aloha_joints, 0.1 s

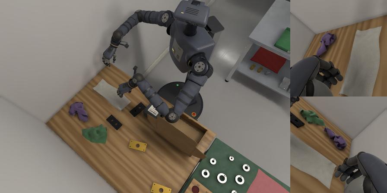R joints 40 58 -40 114 58 -59 15, 549 -225 172, 15 8 -99, 85 49 17, 35, tips 15 22 124, 21 72 125, 4 72 125, -13 72 122, -28 74 109. L joints 57 29 -60 112 38 -86 47, 530 51 161, 0 0 -100, -94 34 0, 36, tips 15 -21 124, 21 -72 125, 4 -72 125, -13 -72 122, -27 -74 109. Torso joints 730. Base. Camera 586 725 1386, -13 -43 -89, -93 37 -5
[0.990, 0.511, -1.052, 1.957, 0.671, -1.495, 0.816, 0.37, 0.015, -0.021, 0.124, 0.021, -0.072, 0.125, 0.004, -0.072, 0.125, -0.013, -0.072, 0.122, -0.027, -0.074, 0.109, 0.705, 1.005, -0.694, 1.992, 1.020, -1.023, 0.256, 0.37, 0.015, 0.022, 0.124, 0.021, 0.072, 0.125, 0.004, 0.072, 0.125, -0.013, 0.072, 0.122, -0.028, 0.074, 0.109, 0.730, 0.000, 0.000, 0.000]

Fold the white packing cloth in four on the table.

[0.991, 0.511, -1.052, 1.955, 0.671, -1.495, 0.816, 0.43, 0.015, -0.017, 0.124, 0.021, -0.076, 0.125, 0.004, -0.076, 0.125, -0.013, -0.076, 0.122, -0.027, -0.078, 0.109, 0.705, 1.005, -0.695, 1.991, 1.019, -1.023, 0.256, 0.37, 0.015, 0.021, 0.125, 0.021, 0.073, 0.125, 0.004, 0.072, 0.125, -0.013, 0.072, 0.122, -0.028, 0.075, 0.109, 0.730, 0.000, 0.000, 0.000]
